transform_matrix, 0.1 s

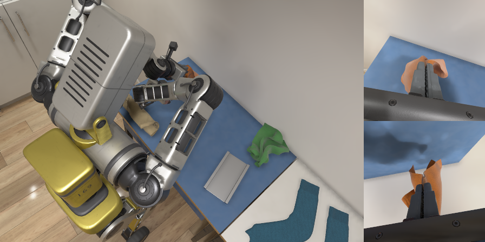R 450 59 938, 82 0 -57, 0 100 0, 2. L 511 58 1027, 82 0 -57, 0 -100 0, 2. Base. Camera -84 -361 1789, 45 28 -85, 67 -73 11
right matrix: -0.571 0.000 0.821 0.450 -0.002 1.000 -0.001 0.059 -0.821 -0.002 -0.571 0.938; gripper: 0.002
left matrix: 0.571 -0.002 0.821 0.511 -0.002 -1.000 -0.002 0.058 0.821 0.000 -0.571 1.027; gripper: 0.002
base: 0.000 0.000 0.000

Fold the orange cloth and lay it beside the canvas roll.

right matrix: -0.573 -0.001 0.820 0.449 -0.002 1.000 -0.001 0.060 -0.820 -0.002 -0.573 0.938; gripper: 0.000
left matrix: 0.572 -0.001 0.820 0.511 -0.002 -1.000 0.000 0.059 0.820 -0.001 -0.572 1.027; gripper: 0.000
